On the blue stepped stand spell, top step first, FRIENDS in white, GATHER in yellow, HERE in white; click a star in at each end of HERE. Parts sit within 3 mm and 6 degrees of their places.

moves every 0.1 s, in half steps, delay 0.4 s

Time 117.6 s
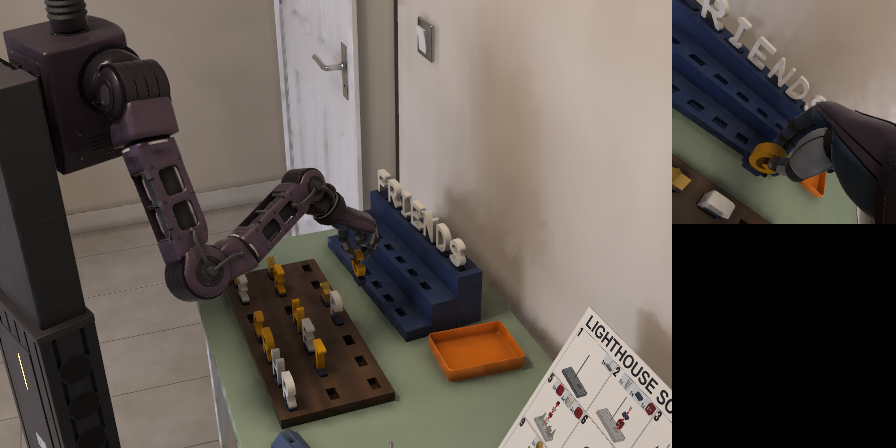C529 R499721626505600502594495535008t512528604i519548605m505548605r491535547l482535543e434692566

R492498598502498501500
R492498598500498500500
R490500598
R489500595500498500500
R491500594i499489496r500501499
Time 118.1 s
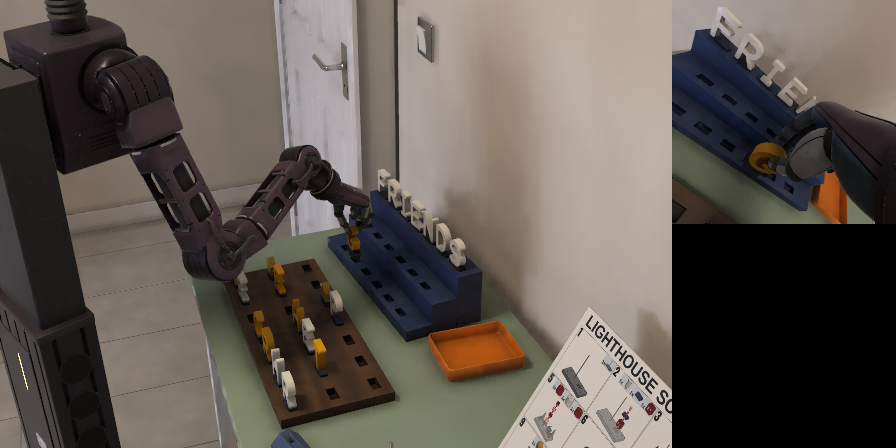C529 R498721651505600502593495536008t512528604i519548605m505548605r491535547l482535543e437697588

R496500585
R504502575501498498500
R516502562
R529500549
R537500535
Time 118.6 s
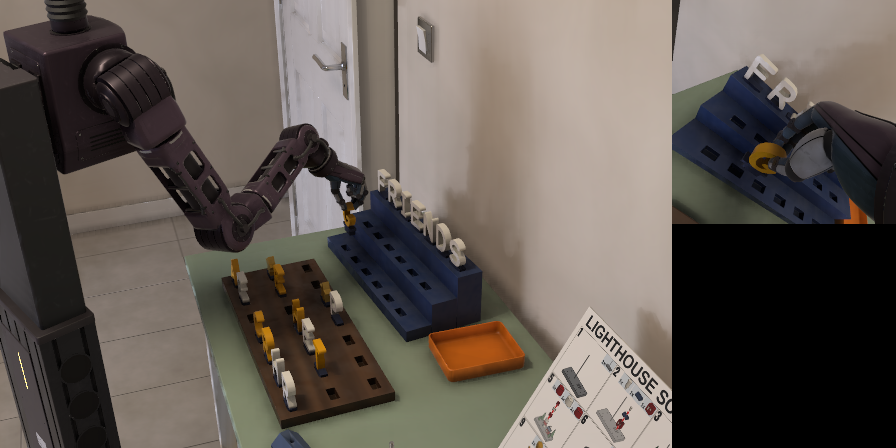C529 R496721676504600502593495537008t512528604i519548605m505548605r491535547l482535543e439694609

R541502523
R529510513
R515518507
R506518502
R500514500
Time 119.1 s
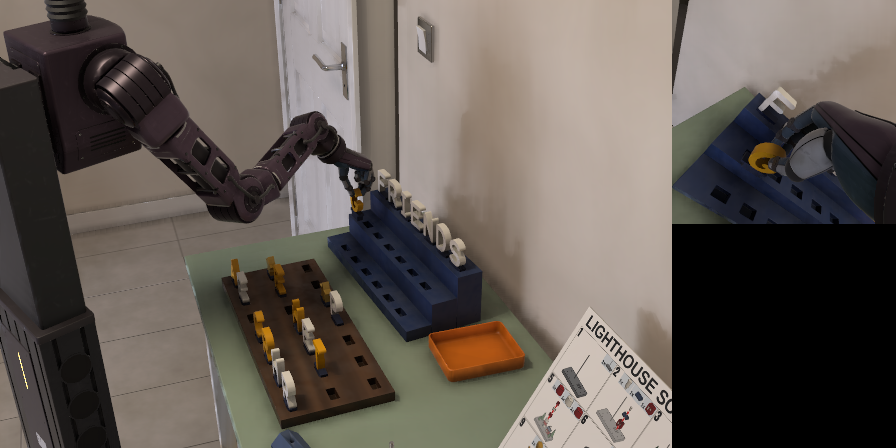C529 R502722691505600502592495538008t512528604i521548605m505549605r491536547l482535543e444688623

R498508499
hold
hold
hold
hold
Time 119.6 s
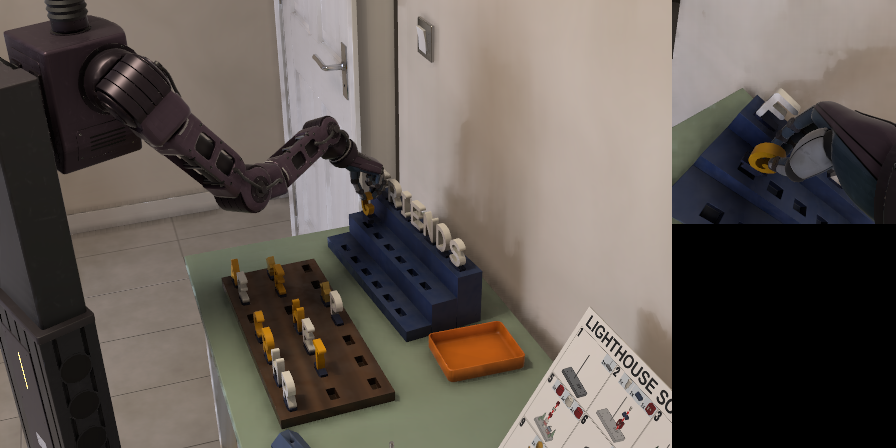C529 R506726693505600502592495538008t512528604i521548605m505549605r491536547l482535543e447685626

hold
R496498499
hold
R496498499
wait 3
R498502499499502502500
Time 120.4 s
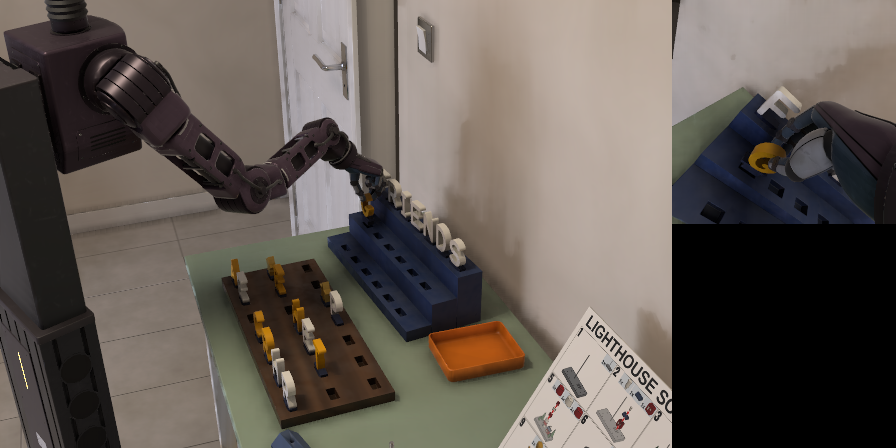C529 R506726693505600502592495538008t512528604i521548605m505549605r491536547l482535543e446685625

R498504499499504502500
R497504501
R497504501
R497506501
R498506499
R498506499
R498508499
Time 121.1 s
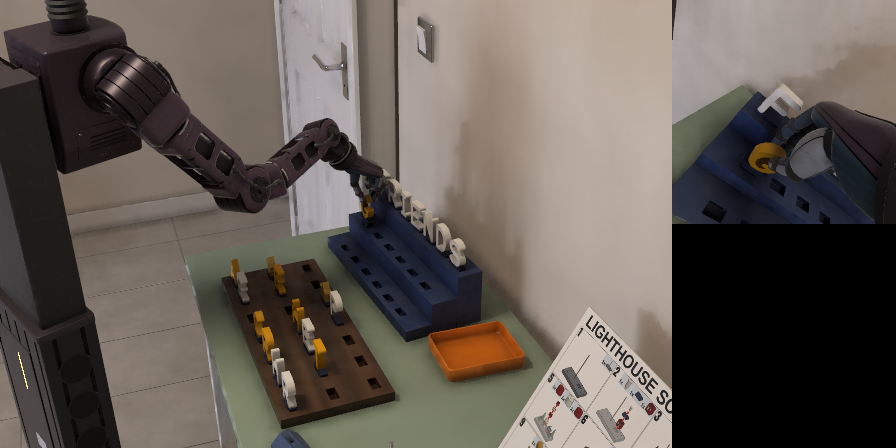C529 R506727693504600502593496536008t512528604i521548605m505549605r491536547l482535543e446685626

R498508499
R497508501
R496508501
R497506501t504523491m499489494
R498504499
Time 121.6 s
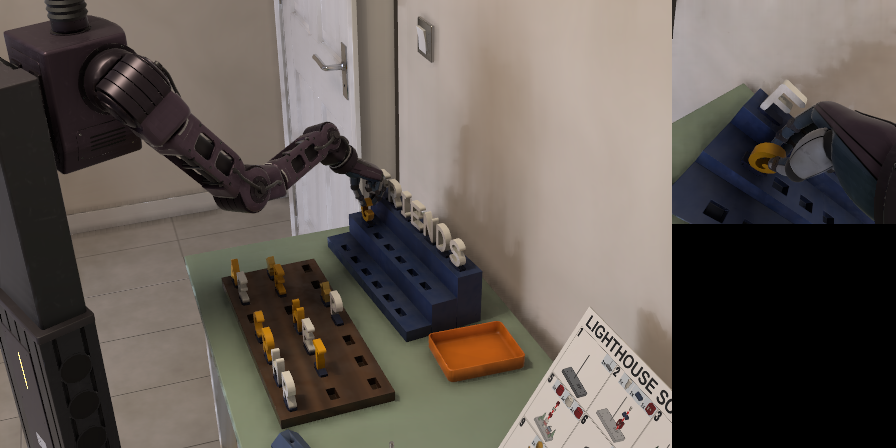C529 R506729693504600502593496536008t512528604i521548605m505549605r491536547l482535543e446685626

hold
hold
R498500499
hold
hold
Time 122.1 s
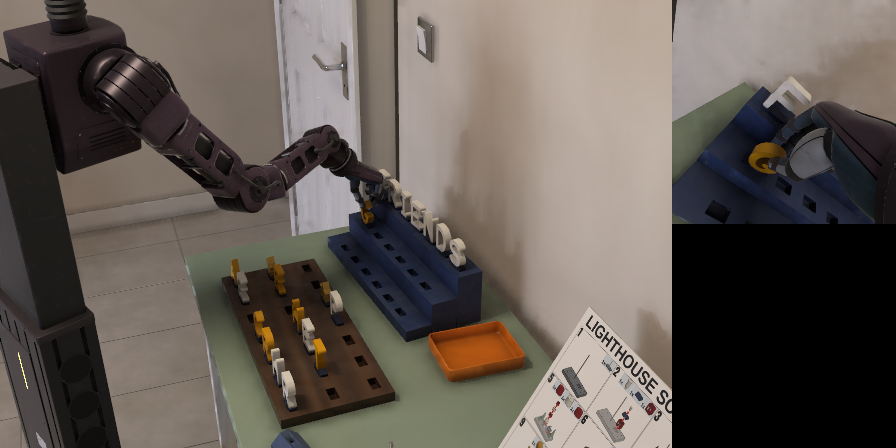C529 R506730693504600502593495536008t513528604i521548605m505548605r491536547l482535543e446685626

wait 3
Rt501513496i498494498m500494497
Rt500501500i500499500m500499500
Rt500498500i500502500m500502500
Rt500496500i500504500m500504500
Rt500492499i501510499m500509499r500500501l500500501
Ri500510500m500509500r500499503l500499503
Rt500496500i500506500m500506500
Ri499502500r500498505l500498505
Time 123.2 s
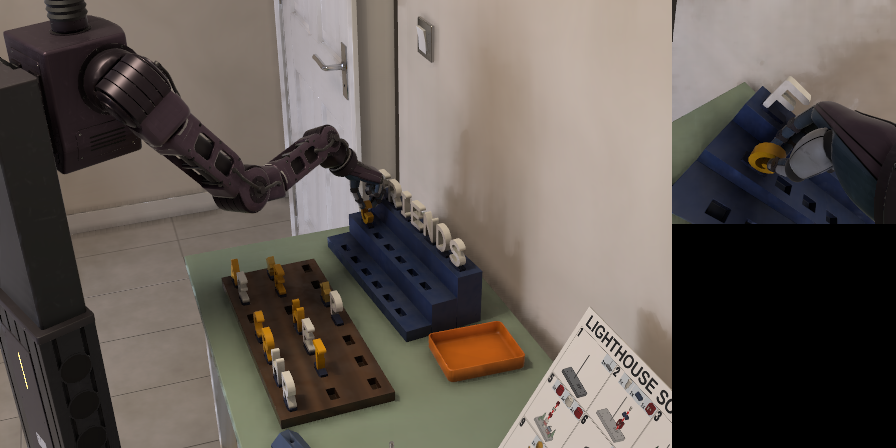C529 R506730693504600502593495536011t513526605i521549606m505550606r491536547l482535543e446685626

Rt500501500r500500504l500500503
Rr500500503
Rt500501500r500500502l501500501
Rr500500502l500500501
hold
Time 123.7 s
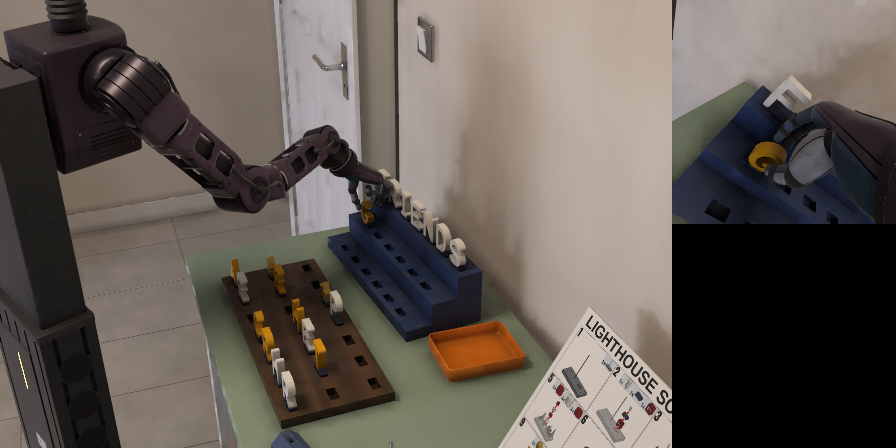C529 R506731693504600502593496536028t513519604i521559606m505559605r491535550l482534545e446685626

R497494501r500500501l500500501
R497482501r500499501l501499501
R496470499
R493460496
R485460493
R473466487502500501500
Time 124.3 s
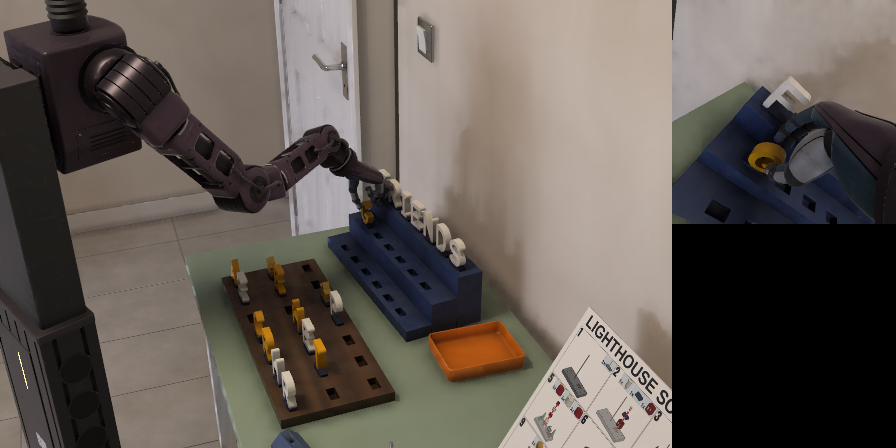C529 R506730693504600502593496536026t513520604i520559605m505559605r491535555l482533549e446685626

R460478481
R445490476501500503500
R436500471503502503500
R425508464506502502500
R421512458506502502500
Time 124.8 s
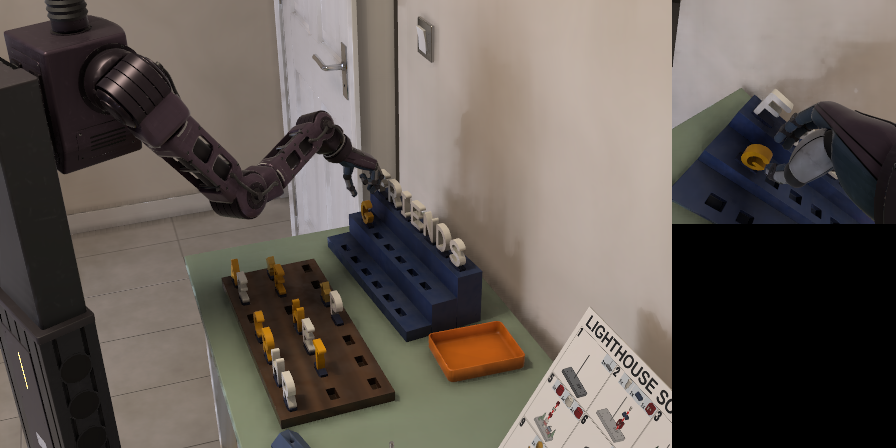C529 R503722691504600502593495536026t513520604i520559605m505559605r492534555l482532550e445687624

R415516456506500502500
R413516456508500502500e438528438
R415516456508502502500
R417516457508502502500
R415516458507502504500
